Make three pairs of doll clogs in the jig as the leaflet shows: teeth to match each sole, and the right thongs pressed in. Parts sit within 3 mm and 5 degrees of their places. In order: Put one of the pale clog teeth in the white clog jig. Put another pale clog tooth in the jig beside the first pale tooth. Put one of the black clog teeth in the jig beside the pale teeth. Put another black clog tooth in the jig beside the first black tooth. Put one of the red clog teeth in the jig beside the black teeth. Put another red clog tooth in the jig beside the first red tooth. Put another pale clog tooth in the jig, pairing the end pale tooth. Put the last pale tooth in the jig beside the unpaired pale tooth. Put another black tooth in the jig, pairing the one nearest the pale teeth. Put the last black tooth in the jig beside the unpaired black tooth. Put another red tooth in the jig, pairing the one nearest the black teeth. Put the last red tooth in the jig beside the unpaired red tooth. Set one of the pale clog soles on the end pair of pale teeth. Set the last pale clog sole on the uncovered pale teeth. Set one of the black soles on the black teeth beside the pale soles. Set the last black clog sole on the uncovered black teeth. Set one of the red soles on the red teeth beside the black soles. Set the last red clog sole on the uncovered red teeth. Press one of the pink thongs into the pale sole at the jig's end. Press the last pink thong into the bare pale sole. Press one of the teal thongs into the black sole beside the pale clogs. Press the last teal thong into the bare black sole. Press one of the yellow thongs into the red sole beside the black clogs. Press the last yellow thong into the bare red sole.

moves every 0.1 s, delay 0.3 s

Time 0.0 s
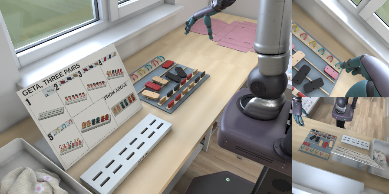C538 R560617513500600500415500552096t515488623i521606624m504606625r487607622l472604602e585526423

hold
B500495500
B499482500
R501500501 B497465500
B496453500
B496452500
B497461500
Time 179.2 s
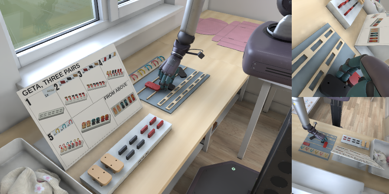C538 R527672491486599508445499416052t515513624i523580625m506580625r490540566l478539560e555535494

Rt500504500i500495500m500495500
Rt500504500i500495500
Rt500504500i500495500m500496500
Rt500504500i500495500m500496500
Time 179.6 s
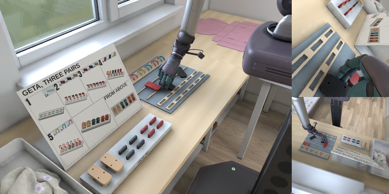C538 R527672491486599508445499416042t515518624i523575625m506575625r490540566l478539560e555536494

Rt500499500i500499500m500495500
Rt500503500i500499500m500499500
Rt500508498i500497499m500498499r500500498l501500498
Rt501514497i499494498m500497498r500500497
Rt501514497m500495498l501500497
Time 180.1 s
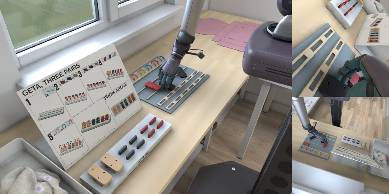C538 R527672491486599508445499416036t515519625i524571626m506570625r490540566l478539560e555535494

Ri499493499m500494499r500500497l501500497
Rm500494499r500500497
Rr500500497l500500498
Rm499494498r500500497l500500498
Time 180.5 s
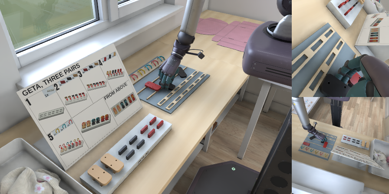C538 R527672491486599508445499416034t515522624i523571625m507571625r490540563l479539557e555536494

hold
Rr500501497l500501498
hold
hold
R501498500r499501498l500501498
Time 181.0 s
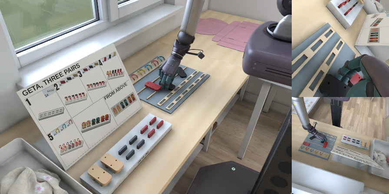C538 R527672491486599508445499416033t515522624i523570625m506571625r490541559l479540553e555536494

R501491500
R501479500
R499466496500504500500r500502499l500501499
R496456491500509500500
R494458485499515500500
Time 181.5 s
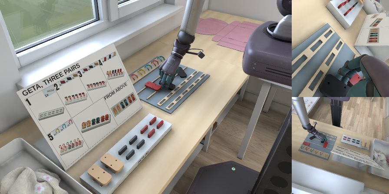C538 R527670491486599508445499416033t515522624i523571625m506571625r490542556l478541551e555533493

R493468482499520500500e513466494
R491481479498523500500e514479500
R490490476498525500500
R489494473498525500500
